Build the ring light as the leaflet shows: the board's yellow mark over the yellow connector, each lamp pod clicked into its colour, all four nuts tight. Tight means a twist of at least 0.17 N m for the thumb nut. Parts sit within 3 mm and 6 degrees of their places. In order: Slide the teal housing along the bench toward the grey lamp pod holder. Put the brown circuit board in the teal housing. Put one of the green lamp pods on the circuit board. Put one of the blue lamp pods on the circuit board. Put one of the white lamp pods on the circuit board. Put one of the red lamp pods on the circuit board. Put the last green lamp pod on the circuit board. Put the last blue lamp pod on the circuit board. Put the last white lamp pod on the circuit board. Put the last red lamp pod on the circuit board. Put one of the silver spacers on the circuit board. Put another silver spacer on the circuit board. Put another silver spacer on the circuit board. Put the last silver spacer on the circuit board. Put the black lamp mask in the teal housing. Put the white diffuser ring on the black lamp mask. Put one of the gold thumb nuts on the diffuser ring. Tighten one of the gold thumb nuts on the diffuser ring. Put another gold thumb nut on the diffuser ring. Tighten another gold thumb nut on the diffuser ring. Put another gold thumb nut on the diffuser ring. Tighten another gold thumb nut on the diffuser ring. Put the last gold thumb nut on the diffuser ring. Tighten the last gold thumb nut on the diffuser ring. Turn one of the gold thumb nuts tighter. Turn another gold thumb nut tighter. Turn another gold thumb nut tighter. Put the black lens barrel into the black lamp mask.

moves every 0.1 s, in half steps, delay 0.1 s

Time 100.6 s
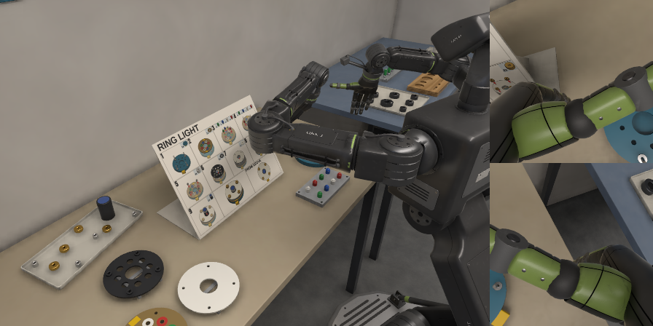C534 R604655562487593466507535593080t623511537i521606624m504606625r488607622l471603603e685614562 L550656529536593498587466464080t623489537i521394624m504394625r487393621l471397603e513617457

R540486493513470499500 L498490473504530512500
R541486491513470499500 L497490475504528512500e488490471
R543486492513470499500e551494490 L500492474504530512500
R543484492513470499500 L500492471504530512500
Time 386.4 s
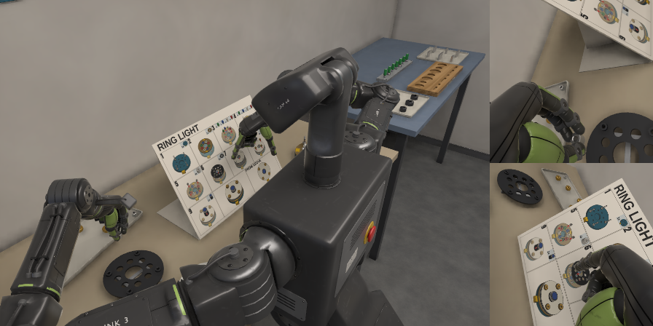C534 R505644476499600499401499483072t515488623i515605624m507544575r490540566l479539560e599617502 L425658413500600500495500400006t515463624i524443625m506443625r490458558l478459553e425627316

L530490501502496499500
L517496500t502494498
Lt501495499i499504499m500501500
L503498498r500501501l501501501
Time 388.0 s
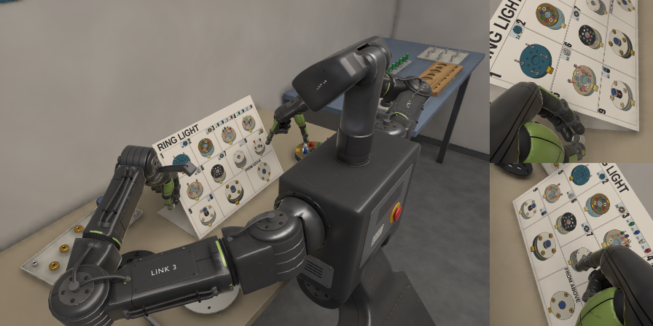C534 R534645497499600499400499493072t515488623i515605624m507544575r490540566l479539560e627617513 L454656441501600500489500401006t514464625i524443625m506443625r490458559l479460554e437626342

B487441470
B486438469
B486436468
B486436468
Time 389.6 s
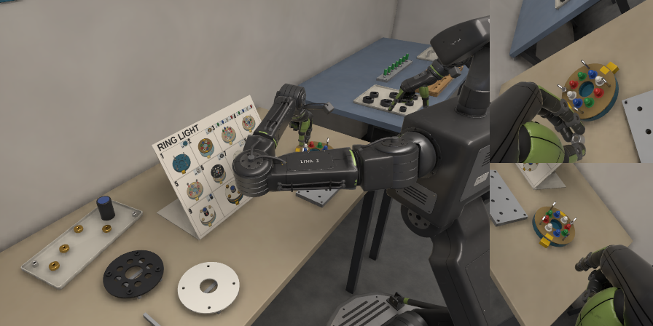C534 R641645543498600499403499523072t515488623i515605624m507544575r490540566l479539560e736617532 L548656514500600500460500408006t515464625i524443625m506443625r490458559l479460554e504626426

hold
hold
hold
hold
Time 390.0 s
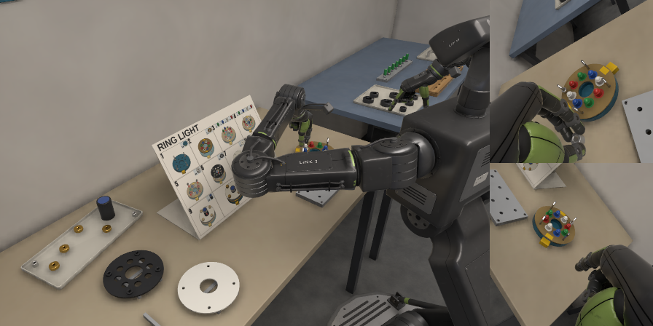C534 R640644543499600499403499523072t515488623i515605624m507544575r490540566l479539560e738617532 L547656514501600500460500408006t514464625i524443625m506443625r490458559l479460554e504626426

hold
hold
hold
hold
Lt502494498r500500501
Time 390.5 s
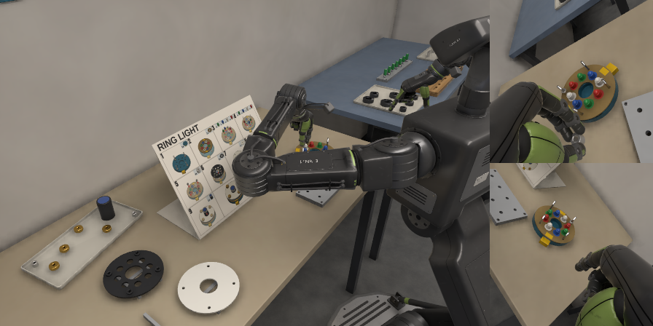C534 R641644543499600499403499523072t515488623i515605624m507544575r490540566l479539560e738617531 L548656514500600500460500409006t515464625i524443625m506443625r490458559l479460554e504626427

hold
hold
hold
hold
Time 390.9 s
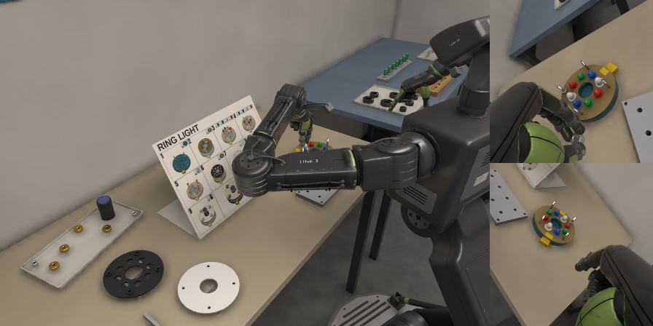C534 R641644543499600499403499523072t515488623i515605624m507544575r490540566l479539560e738617531 L548656514501600500460500409006t515464624i524443626m506443625r490459560l479460554e504626427

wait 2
L505500503
L512500510
L521502523
L527504536
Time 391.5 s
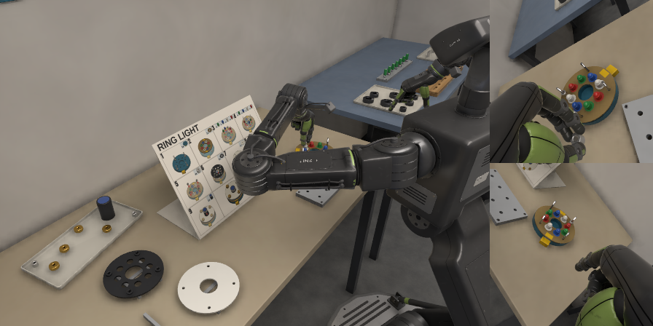C534 R640644543499600499403499523072t515488623i515605624m507544575r490540566l479539560e738617531 L550657516501600500460500408006t515464624i524443626m506443625r490459560l479460554e505627428

L536508548
L542512557
L547512560
L549512561
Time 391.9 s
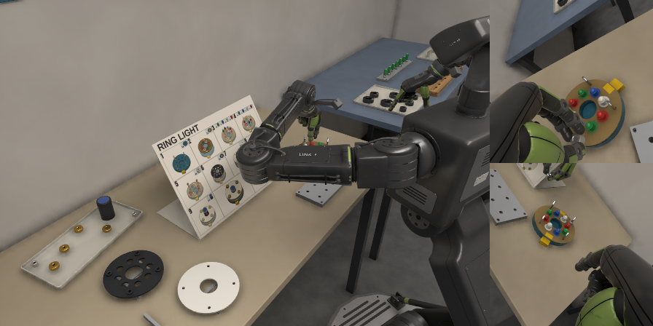C534 R641644543499600499403499523072t515488623i515605624m507544575r490540566l479539560e738617531 L558659527501600499460500409006t515464624i524443626m506443625r490459560l479460554e507628442

L548514563t501494498i499505498r500500499
L546514562t501493498m500502499
L546512562m500503499r500499498l500499499e532500565
L544510561503500499500t502492498
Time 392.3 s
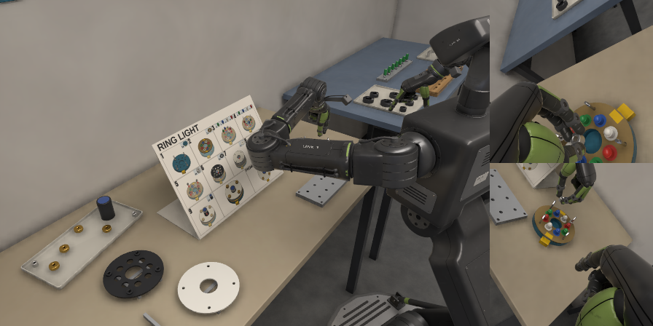C534 R641644543499600499403499523072t515488623i515605624m507544575r490540566l479539560e738617531 L569663541501600499460499409006t515464624i524443625m506443625r490459559l479460554e513631458

L540510556
L536514548l500500499
L527516536
L518518523
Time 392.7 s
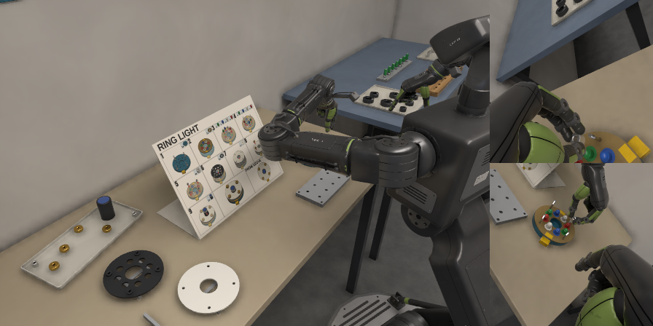C534 R641645544499600499403499523072t515488623i515605624m507544575r490540566l479539560e738617531 L577666554501600500459500409006t515463624i524443625m506443626r490458558l478459552e521631471

L510524511t501494498m500502499
L505528503t501495498i499504499l501500501
L500524500r500500501
L498516499
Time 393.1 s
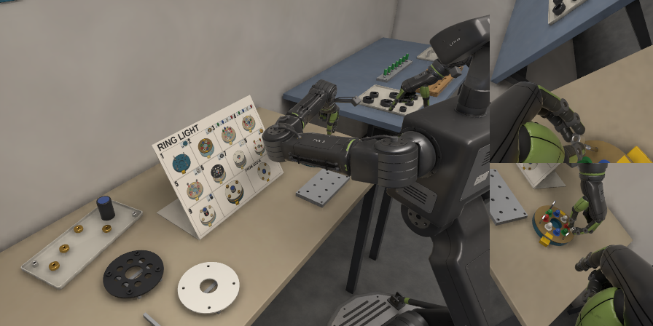C534 R641644543499600499403499523072t515488623i515605624m507544575r490540566l479539560e738617531 L580672557501600500460500409006t515464624i524443625m506443625r490458558l479459552e524634474

Lr500501501l500501501
L499500497
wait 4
L498498496
hold
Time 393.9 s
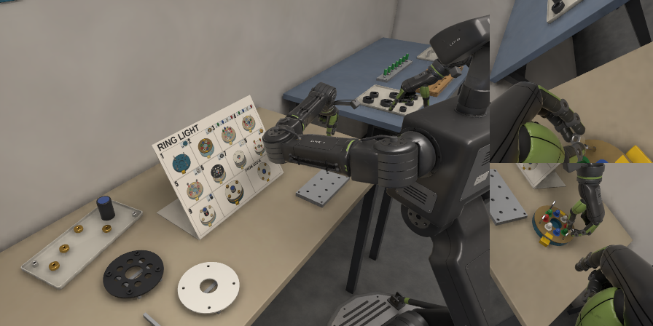C534 R641644543499600499403499523072t515488623i515605624m507544575r490540566l479539560e738617531 L580673557501600500460500409006t515464624i524443625m506443625r490459559l478460554e525635474

hold
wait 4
L497498498
L495500497503500499500
L495502497504500498500
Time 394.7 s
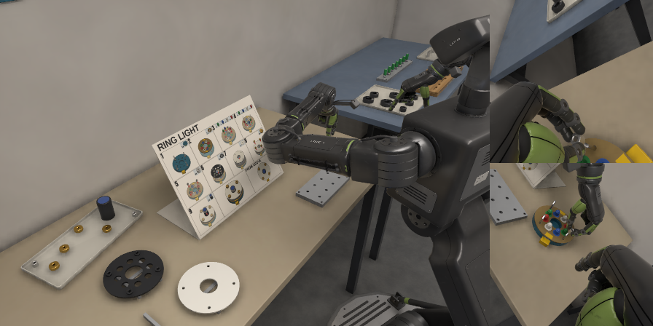C534 R641644543499600499403499523072t515488623i515605624m507544575r490540566l479539560e738617531 L579673557501600500460501409006t515464624i524443625m506443625r490459559l478460554e524635473

L495502497504500498500
hold
L498500496501500498500
L499502497
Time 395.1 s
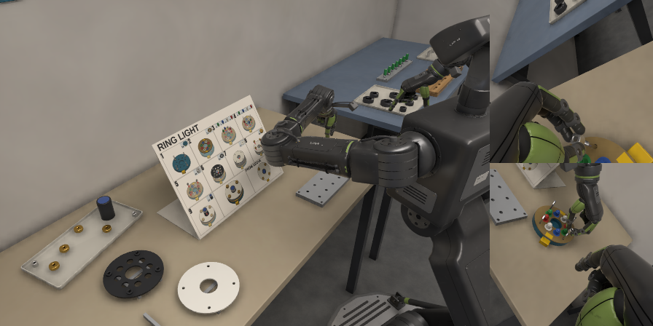C534 R641644543499600499403499523072t515488623i515605624m507544575r490540566l479539560e738617531 L578674557502600502460503409006t515464624i524443625m506443625r490459559l478460554e523636472

L499504497
L499504497
L499504497
L498504499
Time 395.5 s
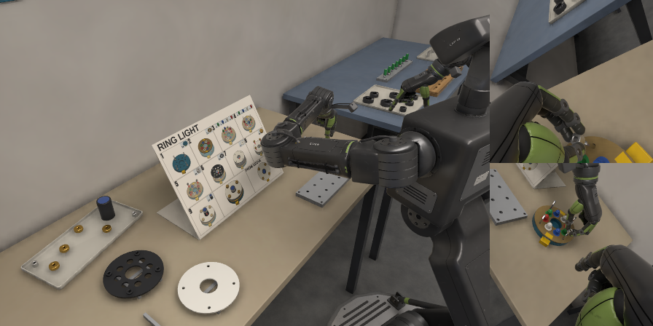C534 R641644543499600499403499523072t515488623i515605624m507544575r490540566l479539560e738617531 L578675557503600502460503409006t515464624i524443625m506443625r490459559l478460554e523637471

L498506499
L499508497
L500508496
L499508497
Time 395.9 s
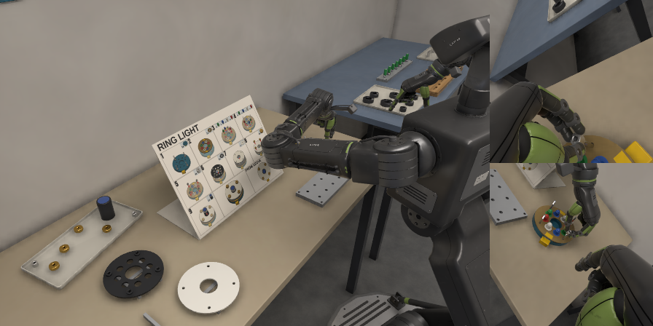C534 R641644543499600499403499523072t515488623i515605624m507544575r490540566l479539560e738617531 L578678557503600502460503409006t515464624i524443625m506443625r490459559l478460554e524638471

L499510497
L499510497
L499506497
hold
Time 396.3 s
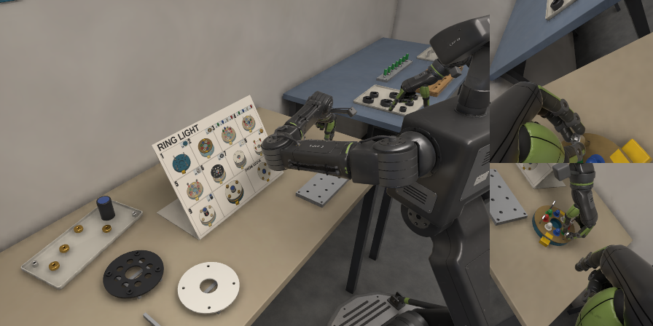C534 R641644543499600499403499523072t515488623i515605624m507544575r490540566l479539560e738617531 L578680557503600502460503409006t515464624i524443625m506443625r490459559l478460554e524640471

hold
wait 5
Lt501496499i499503499m500501499
Lt500499500i500501500m500501500
Lt500501500i500499500m500499500
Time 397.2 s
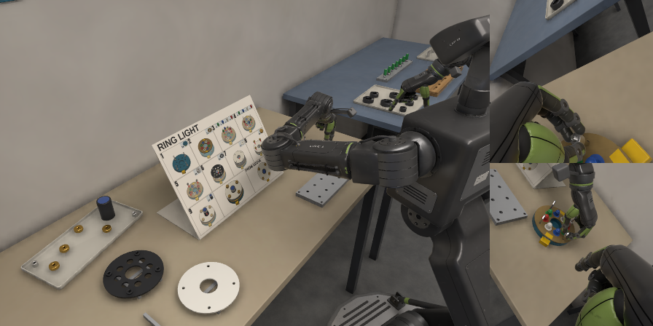C534 R641644543499600499403499523072t515488623i515605624m507544575r490540566l479539560e738617531 L578680557503600502460503409006t515464624i524443625m506443625r490459559l478460554e524640471

Lt500503500i500497500m500497500
Lt500505500i500495500m500495500
Lt500506500i500493500m500493500r500500502l500500502
Lm500495500l500500503
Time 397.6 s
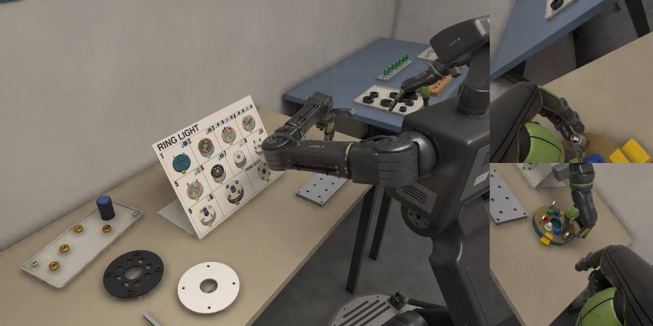C534 R641644543499600499403499523072t515488623i515605624m507544575r490540566l479539560e738617531 L578680557503600502460503409012t515467624i524440626m506440625r490459559l478460554e524640471

Li499498500l500500503
Lr500500502l500500503
hold
L499496497r500500502
L499490497r500500502l501500501
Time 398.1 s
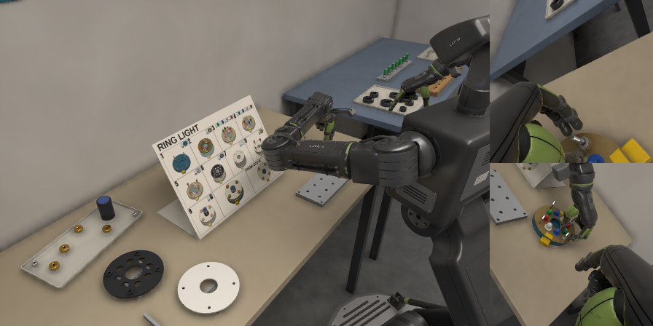C534 R641644543499600499403499523072t515488623i515605624m507544575r490540566l479539560e738617531 L578680557503600502460503409021t514471624i524436626m506435625r490459562l478460558e524640471

L498478496r500500502
L498464496l500501501
L497452493r500501501l500501501e495470504
L491452485r500501501
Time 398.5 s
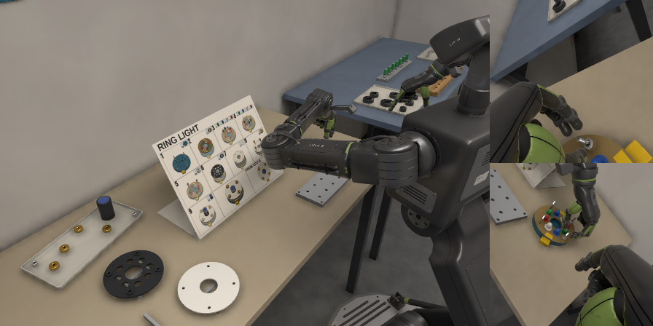C534 R641644543499600499403499523072t515488623i515605624m507544575r490540566l479539560e738617531 L578676557503600503460503409021t514471624i523436626m506435625r490459565l479460559e523638471

L480456471
L469468452r500500501
L457472437499500502500
L450476429
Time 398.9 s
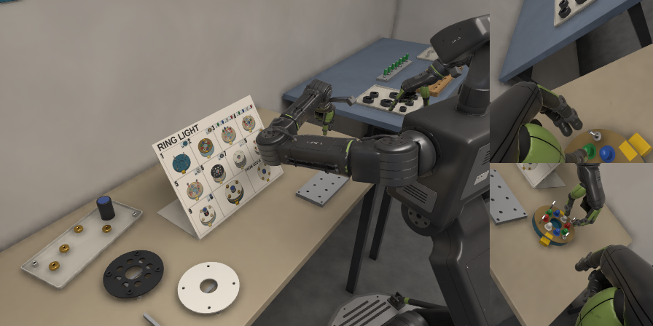C534 R641645544498600499403499523072t515488623i515605624m507544575r490540566l479539560e738616531 L574667551503600503460504409021t514471624i523436626m506435625r490460566l479461560e519633466

L449474428
L450476426497500501500
L451476427
L453476428497500501500
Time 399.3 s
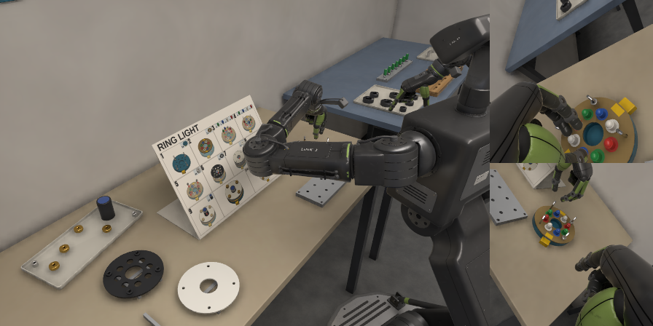C534 R641644543498600499403499523072t515488623i515605624m507544575r490540566l479539560e738616531 L563662535501600502460502408021t514471624i523436626m506435625r490460566l479461560e510631451

L453478428
L457482437e484482431
L465486450
L477490465
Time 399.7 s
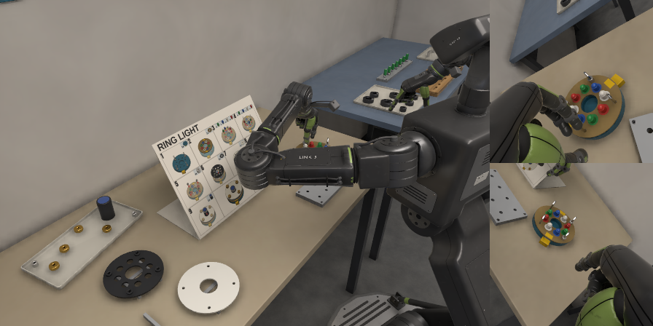C534 R641645543499600499403499523072t515488623i515605624m507544575r490540566l479539560e738617531 L552657521501600501460502408021t514471624i523436626m506435625r490460566l479461560e505628434

L485492479
L494496491497500501500
L499498497
hold
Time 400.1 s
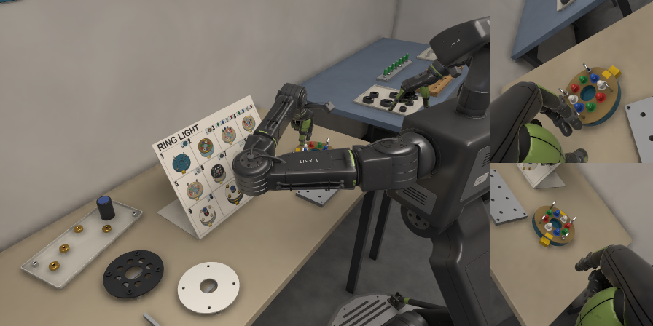C534 R641644543499600499403499523072t515488623i515605624m507544575r490540566l479539560e738617532 L549656515501600500460501408021t514471624i523436626m506435625r490460566l479461560e505627428

hold
L499498497
hold
B500501500
B500505501
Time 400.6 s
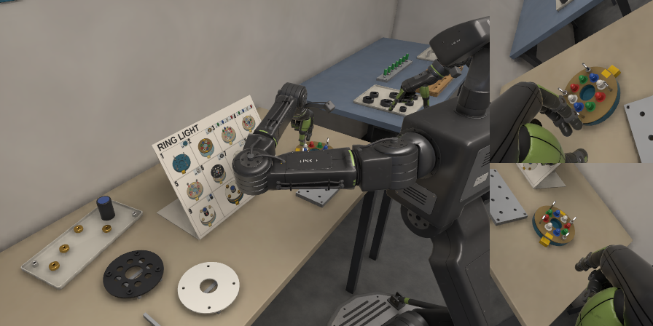C534 R640644543499600499403499523072t515488623i515605624m507544575r490540566l479539560e737617531 L549656515501600500460500408021t514471624i523436626m506435625r490460566l479461560e504627428

B501511503
B501518505
B501525506
B502532508
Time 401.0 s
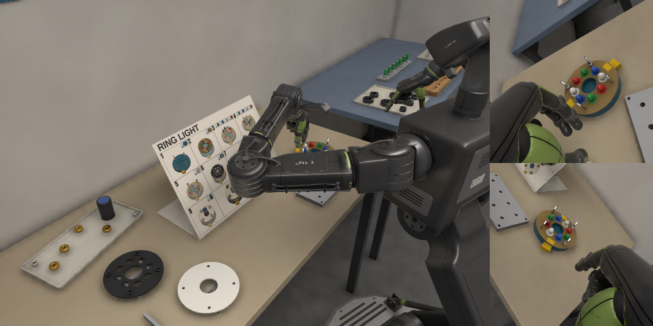C534 R635645541498600499402499522072t515488623i515605624m507544575r490540566l479539560e733617530 L543656512500600500461500408021t514471624i523436626m506435625r490460566l479461560e501627425

B502538509
B502544511
B503549512
B503553513
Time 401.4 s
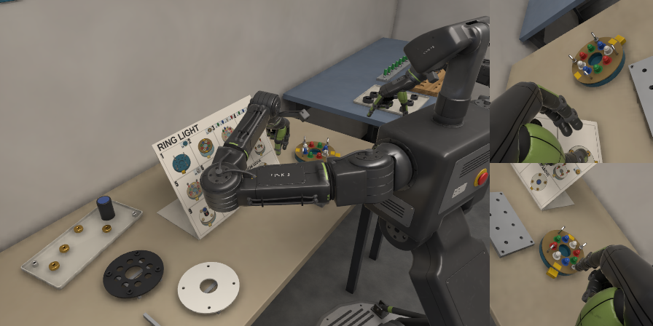C534 R616644532498600499402499519072t515488623i515605624m507544575r490540566l479539560e716617525 L525656500501600500464500407021t514471624i523436626m506435625r490460566l479461560e487627413

B503557514
B503561516
B503564517
B503565517
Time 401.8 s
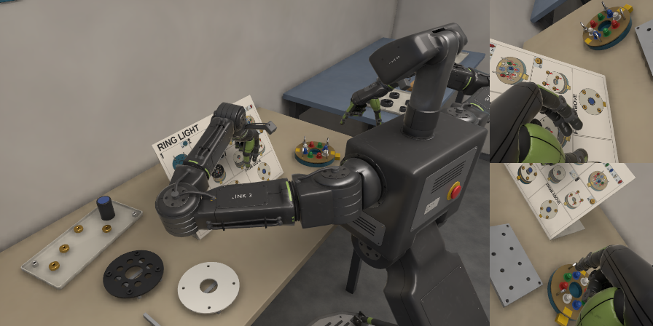C534 R589645519499600499401499514072t515488623i515605624m507544575r490540566l479539560e690617516 L500656483501600500468500405021t514471624i523436626m506435625r490460566l479461560e466627395

B503567516
B503568516
B503568517
B503567517
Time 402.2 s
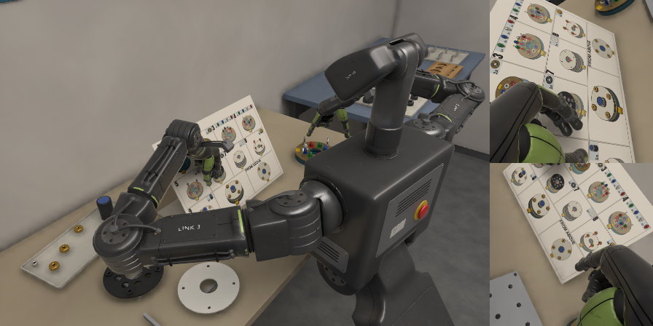C534 R560644501499600499400499509072t515488623i515605624m507544575r490540566l479539560e661617504 L473656461501600500473500404021t514471624i523436626m506435625r490460566l479461560e443627372

B503565517
B503563516
B503560515
B503556514
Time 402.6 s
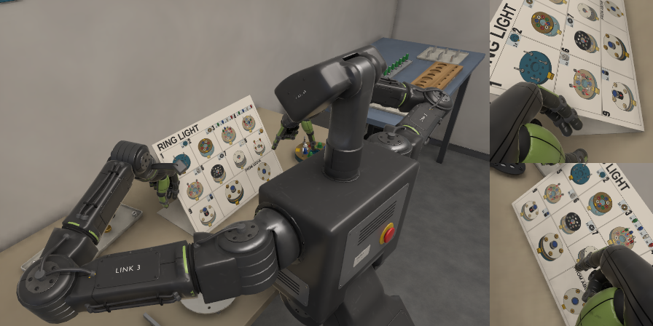C534 R532644483499600499400499504072t515488623i515605624m507544575r490540566l479539560e633617491 L447656438501600500478500402021t514471624i523436626m506435625r490460566l479461560e422627347

B502552513
B502548512
B502542511
B502536509
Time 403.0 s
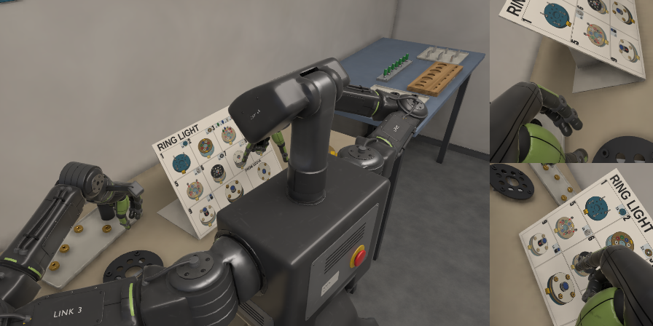C534 R510644467499600499400499500072t515488623i515605624m507544575r490540566l479539560e610617479 L427656420501600500482501402021t514471624i523436626m506435625r490460566l479461560e406627327

B502530507
B502524506
B501517504
B500510502
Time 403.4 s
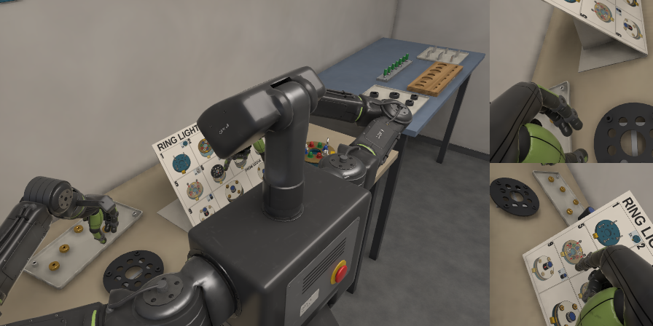C534 R498644458499600499400499498072t515488623i515605624m507544575r490540566l479539560e596617471 L416656409501600500484501401021t514471624i523436626m506435625r490460566l479461560e396627314

hold
hold
hold
hold
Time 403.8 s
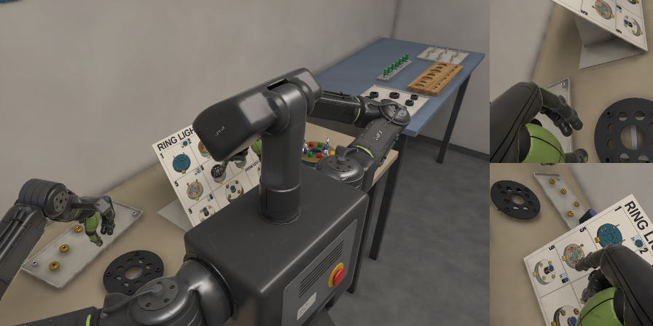C534 R498644458499600499400499498072t515488623i515605624m507544575r490540566l479539560e595617471 L416656408501600500484500401021t514471624i523436626m506435625r490460566l479461560e395627313

hold
hold
hold
hold
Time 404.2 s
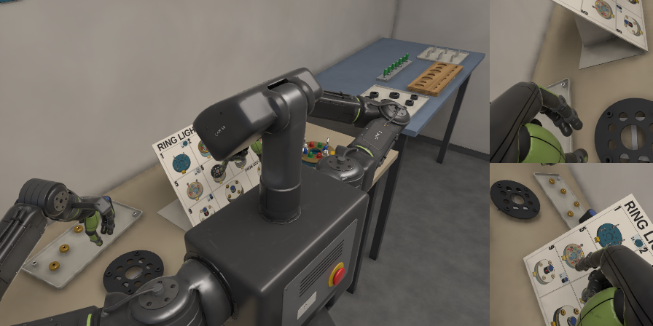C534 R498644458499600499400499498072t515488623i515605624m507544575r490540566l479539560e595617471 L416656408501600500484500401021t514471624i523436626m506435625r490460566l479461560e395627313

hold
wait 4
L494500500
L483502502
L469506505
